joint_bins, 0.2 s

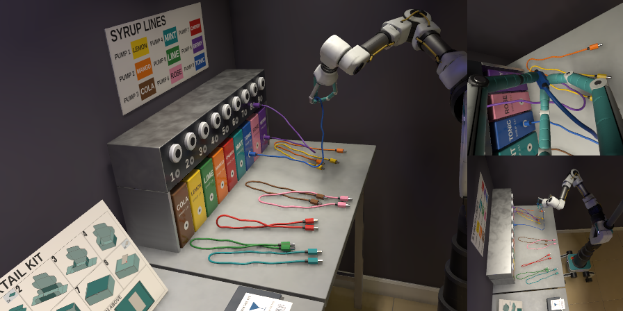R joints 133 55 -121 129 76 -102 -61, 552 -370 1150, 35 -55 -76, -48 60 -65, 11, tips 0 -17 198, 8 4 198, -9 4 198. Torso joints 355. Base. Camera 143 1255 1681, 40 -82 -41, -91 -39 -10

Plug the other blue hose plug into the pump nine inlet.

122 152 120 120 80 168 58 37 128 128 128 128 128 128 129 128 127 128 128 128 128
